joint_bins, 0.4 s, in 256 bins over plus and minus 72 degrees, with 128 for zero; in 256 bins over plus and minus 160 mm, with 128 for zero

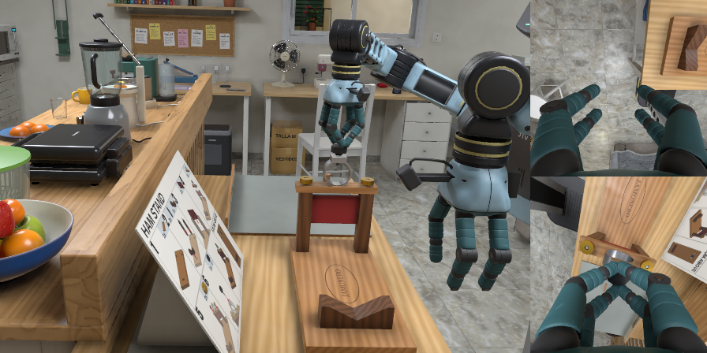R joints 113 21 -86 80 -71 105 -138, 477 -61 302, 1 0 -100, 94 35 1, 0, tips 19 -6 130, 19 4 131, -19 5 131, -19 -4 131. L joints 127 82 -100 94 -83 116 -75, 401 468 281, 0 0 -100, 2 -100 0, 46, tips 19 31 131, 19 -31 131, -19 -31 131, -19 31 131. Torso joints 682. Base. Camera 646 1018 573, -1 -95 -32, -100 0 3

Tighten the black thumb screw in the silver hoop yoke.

132 128 122 128 132 124 203 0 128 128 128 128 128 128 128 128 128 128 128 128 128 128 128 128 128 128 128 104 128 128 128 128 128 128 128 128 128 128 128 128 128 128 128 128
